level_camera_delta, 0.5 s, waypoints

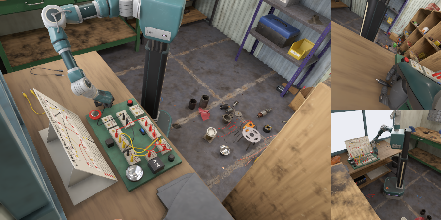R -194 1006 901, -4 100 8, 91 0 40, 9, tips 18 30 106, 18 64 107, 6 43 75, -10 40 66, -22 39 59. Base. Camera 1791, 10 74 67, 99 -14 0

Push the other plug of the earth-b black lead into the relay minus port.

R500505499500500500496t500504500i501496500m500501501r500500500l500500500 B500500500
